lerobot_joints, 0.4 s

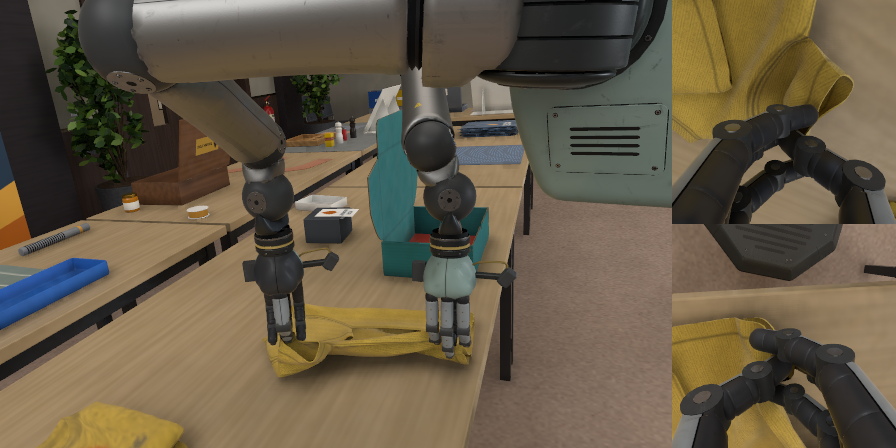R joints 89 5 -122 126 -56 -20 98, 269 4 50, -3 11 -99, -27 95 11, 0, tips 0 -3 139, 23 -14 139, 0 9 150, -23 -13 140. L joints 96 25 -122 101 -60 -1 113, 498 129 74, 1 -1 -100, -63 78 -2, 0, tips 0 5 142, 23 14 139, 0 -6 148, -23 14 139. Torso joints 772. Base. Camera -31 655 480, 58 -76 -30, -80 -59 -9
{"right_j1.pos": 89.3, "right_j2.pos": 4.9, "right_j3.pos": -122.3, "right_j4.pos": 125.5, "right_j5.pos": -56.4, "right_j6.pos": -20.3, "right_j7.pos": 98.1, "right_grip.pos": 0, "right_thumb_x.pos": 0.0, "right_thumb_y.pos": -3.5, "right_thumb_z.pos": 139.2, "right_index_x.pos": 23.0, "right_index_y.pos": -14.3, "right_index_z.pos": 139.3, "right_middle_x.pos": 0.0, "right_middle_y.pos": 9.1, "right_middle_z.pos": 149.6, "right_ring_x.pos": -23.0, "right_ring_y.pos": -13.1, "right_ring_z.pos": 139.6, "left_j1.pos": 96.0, "left_j2.pos": 25.4, "left_j3.pos": -121.5, "left_j4.pos": 101.5, "left_j5.pos": -59.6, "left_j6.pos": -0.9, "left_j7.pos": 113.3, "left_grip.pos": 0, "left_thumb_x.pos": 0.0, "left_thumb_y.pos": 4.9, "left_thumb_z.pos": 141.7, "left_index_x.pos": 23.0, "left_index_y.pos": 14.0, "left_index_z.pos": 139.4, "left_middle_x.pos": 0.0, "left_middle_y.pos": -6.3, "left_middle_z.pos": 148.1, "left_ring_x.pos": -23.0, "left_ring_y.pos": 14.5, "left_ring_z.pos": 138.6, "t1.pos": 771.7, "forward.pos": 0.0, "left.pos": 0.0, "turn_left.pos": 0.0}

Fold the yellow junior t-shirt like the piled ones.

{"right_j1.pos": 89.7, "right_j2.pos": 14.9, "right_j3.pos": -122.8, "right_j4.pos": 129.7, "right_j5.pos": -50.3, "right_j6.pos": -21.6, "right_j7.pos": 89.3, "right_grip.pos": 0, "right_thumb_x.pos": 0.0, "right_thumb_y.pos": 10.4, "right_thumb_z.pos": 130.3, "right_index_x.pos": 23.0, "right_index_y.pos": -13.8, "right_index_z.pos": 139.2, "right_middle_x.pos": 0.0, "right_middle_y.pos": -16.3, "right_middle_z.pos": 137.5, "right_ring_x.pos": -23.0, "right_ring_y.pos": -14.7, "right_ring_z.pos": 138.7, "left_j1.pos": 98.8, "left_j2.pos": 18.8, "left_j3.pos": -120.0, "left_j4.pos": 98.5, "left_j5.pos": -63.7, "left_j6.pos": 3.7, "left_j7.pos": 108.9, "left_grip.pos": 0, "left_thumb_x.pos": 0.0, "left_thumb_y.pos": -16.0, "left_thumb_z.pos": 128.0, "left_index_x.pos": 23.0, "left_index_y.pos": 14.5, "left_index_z.pos": 139.1, "left_middle_x.pos": 0.0, "left_middle_y.pos": 15.1, "left_middle_z.pos": 138.3, "left_ring_x.pos": -23.0, "left_ring_y.pos": 14.4, "left_ring_z.pos": 138.6, "t1.pos": 771.7, "forward.pos": 0.0, "left.pos": -0.1, "turn_left.pos": 0.0}
